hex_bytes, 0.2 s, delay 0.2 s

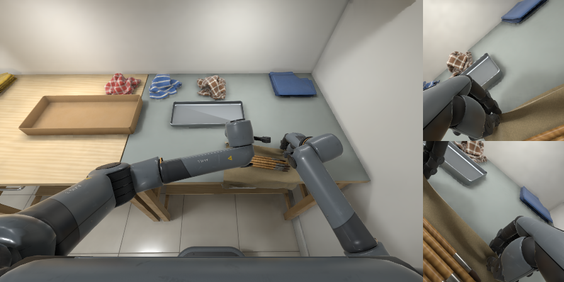R 297 613 381, 0 100 0, 0 0 100, 0, tips 18 44 120, 25 60 124, 6 56 123, -13 41 58. L 97 596 422, 0 100 0, 0 0 -100, 0, tips 18 -48 120, 25 -59 125, 6 -54 123, -14 -43 56. Base. Head 0 54. Camera 628, 0 81 58, 100 0 0

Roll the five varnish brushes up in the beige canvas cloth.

8017F2803800800800FFF80E8707BC7FE7B77E28007C27E17FE80F7F2800800800800800800FFF800800800800800800800800800800800800800800800800800
